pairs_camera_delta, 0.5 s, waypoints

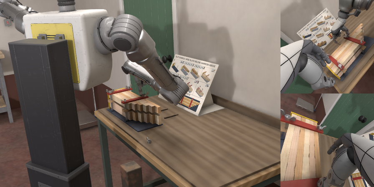R -1 -14 1858, 8 95 30, 2 -31 95, 52, tips 11 3 134, 16 96 135, 7 47 80, -11 44 71. L -278 -171 1895, 9 97 21, -99 12 -11, 40, tips 14 -23 135, 24 -79 136, 6 -79 135, -11 -79 132. Base. Camera 716, -8 -95 -31

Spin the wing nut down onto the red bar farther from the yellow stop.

R: position x=+33 y=-10 z=+25 rotation rx=+0.1 ry=+0.2 rz=+0.1 grip=-4 thumb thumb_x=+1 thumb_y=+4 thumb_z=+0 index index_x=+0 index_y=+0 index_z=+0 middle middle_x=+0 middle_y=+0 middle_z=+0 ring ring_x=+0 ring_y=+0 ring_z=+0 | L: position x=+0 y=+0 z=+1 rotation rx=-0.1 ry=+0.0 rz=+0.0 grip=+1 thumb thumb_x=+0 thumb_y=+0 thumb_z=+0 index index_x=+0 index_y=+0 index_z=+0 middle middle_x=+0 middle_y=+1 middle_z=+0 | base forward=+0 left=+0 turn_left=+0.0
